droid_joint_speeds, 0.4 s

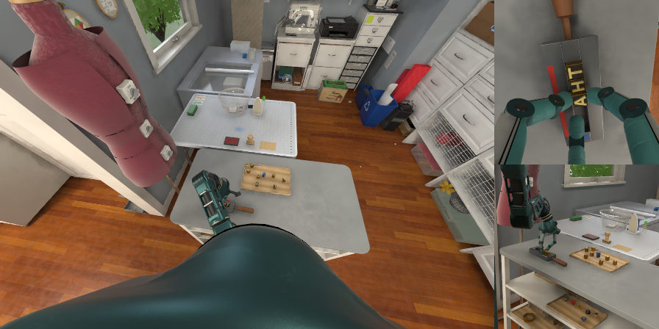R joints -36 15 86 -32 -95 -108, 413 191 788, -14 6 -99, -74 66 14, 23, tips 0 -14 153, 19 11 156, -20 12 152. Torso joints 699. Base. Camera 102 10 1584, 57 8 -82, 14 -99 0

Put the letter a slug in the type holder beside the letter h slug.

[0.02, -0.01, 0.02, 0.00, 0.00, -0.02, 0.95, 0.000, 0.000, 0.000, 0.000, 0.000, 0.000, 0.000, 0.000, 0.000, 0.000, 0.000, 0.000, 0.000]
